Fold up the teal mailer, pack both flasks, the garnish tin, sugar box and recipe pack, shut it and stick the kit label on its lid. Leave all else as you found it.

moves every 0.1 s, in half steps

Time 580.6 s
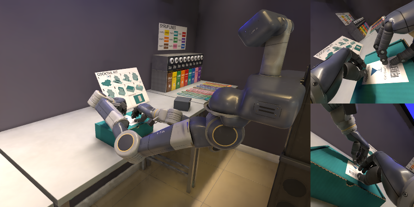C518 R480595486446571545446430546005t515537623i521557625m504557625r488558621l473560609e585619477 L462594498515589544469546417003t515462624i521443625m504443626r488443621l473441609e486584396

R514508518 Lt503514502
R514508518t495486503
R514508520
R514510520 Lt503514503
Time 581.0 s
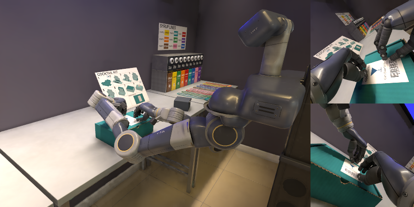C518 R483595489446571545446430546006t515536624i521557625m504557625r488558621l473560609e587620478 L462594498515589544469546417004t515462623i521443625m504443626r488443621l473441609e486584396

R514512520 Lt503514503
R514510520
R514510520
R514510520
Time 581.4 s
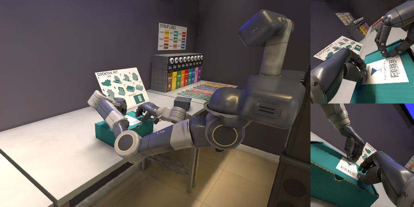C518 R485595492446571545446430546005t515537624i521557625m504557625r488558621l473560609e590621478 L462594498515589544469546417004t515462624i521443625m504443626r488443621l473441609e486584396

R514510520t495486502
R512510519
R512510517
R509512513
